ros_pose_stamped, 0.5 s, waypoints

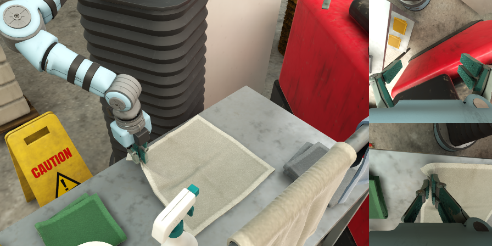R 222 -450 53, -2 8 -100, 36 93 7, 5. L 552 212 263, 0 0 -100, 0 100 0, 120. Camera 569 -896 714, -31 65 -70, 91 42 -1
right_pose: {position: {x: 0.2215, y: -0.4503, z: 0.0532}, orientation: {x: -0.182, y: -0.982, z: -0.039, w: 0.017}}
right_gripper: {position: 0.0045}
left_pose: {position: {x: 0.5518, y: 0.2116, z: 0.2634}, orientation: {x: 0.000, y: -1.000, z: 0.000, w: 0.000}}
left_gripper: {position: 0.1200}

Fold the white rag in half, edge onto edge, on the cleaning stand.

right_pose: {position: {x: 0.2234, y: -0.4507, z: 0.0535}, orientation: {x: -0.182, y: -0.982, z: -0.039, w: 0.017}}
right_gripper: {position: 0.0000}
left_pose: {position: {x: 0.5520, y: 0.2120, z: 0.2632}, orientation: {x: 0.000, y: -1.000, z: 0.000, w: 0.000}}
